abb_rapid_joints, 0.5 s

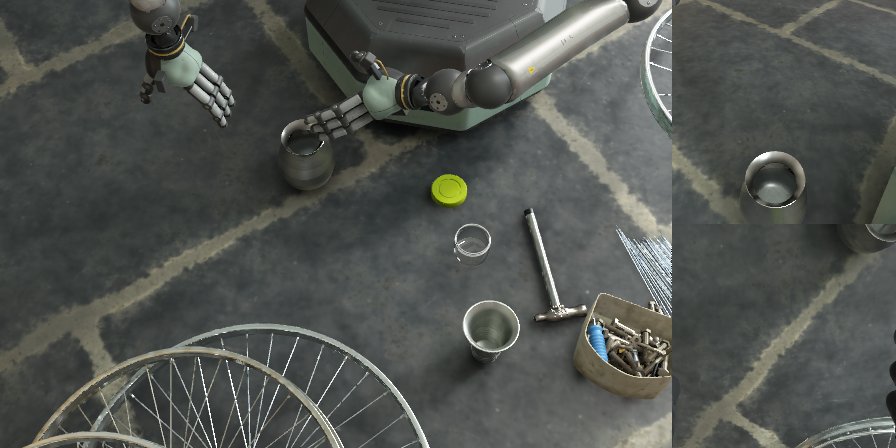R joints 85 55 -102 93 -74 -4 38, 520 -354 352, 0 0 -100, 0 100 0, 126, tips 0 -75 145, 23 74 147, 0 74 147, -23 74 147. L joints 31 24 -58 86 -53 9 110, 411 -114 309, -16 -89 -42, -98 18 0, 126, tips 0 89 137, 23 -87 139, 0 -87 139, -23 -87 139. Torso joints 253. Camera 1377 206 1587, -47 -17 -86, -25 97 -6
T_ROB_R: MoveAbsJ [85.1,55.1,-101.8,93.3,-74.3,-3.8,37.9], vmax, fine, tool0;
T_ROB_R: g_MoveTo 126.1;
T_ROB_R: Set_thumb [0.0,-75.3,145.1];
T_ROB_R: Set_index [23.0,73.6,146.7];
T_ROB_R: Set_middle [0.0,73.6,146.7];
T_ROB_R: Set_ring [-23.0,73.6,146.7];
T_ROB_L: MoveAbsJ [31.4,24.4,-58.2,86.2,-53.1,9.0,110.3], vmax, fine, tool0;
T_ROB_L: g_MoveTo 126.1;
T_ROB_L: Set_thumb [0.0,88.6,136.8];
T_ROB_L: Set_index [23.0,-87.4,138.8];
T_ROB_L: Set_middle [0.0,-87.4,138.8];
T_ROB_L: Set_ring [-23.0,-87.4,138.8];
Set_torso [252.6];

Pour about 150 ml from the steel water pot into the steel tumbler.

T_ROB_R: MoveAbsJ [85.6,55.2,-101.6,93.6,-74.9,-3.5,38.2], vmax, fine, tool0;
T_ROB_L: MoveAbsJ [31.6,24.6,-58.0,87.1,-53.3,8.6,111.1], vmax, fine, tool0;
T_ROB_L: Set_thumb [0.0,88.5,137.3];
T_ROB_L: Set_index [23.0,-87.7,138.7];
T_ROB_L: Set_middle [0.0,-87.7,138.7];
T_ROB_L: Set_ring [-23.0,-87.7,138.7];
Set_torso [198.4];
